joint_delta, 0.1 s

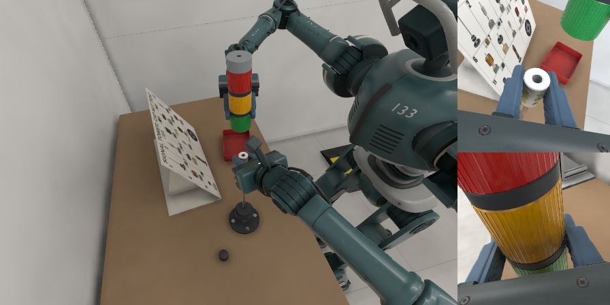R joints 129 64 -128 116 -5 33 -79, 441 -112 356, 21 93 -30, 98 -22 1, 57. L joints 87 46 -82 111 -70 35 -22, 469 -3 305, 21 -87 -44, -97 -23 0, 21. Torso joints 395. Base. Camera 571 388 757, -12 -67 -73, -97 23 -5

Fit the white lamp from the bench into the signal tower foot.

R501501500501500500501492 L495501498501497496498497 B500500500
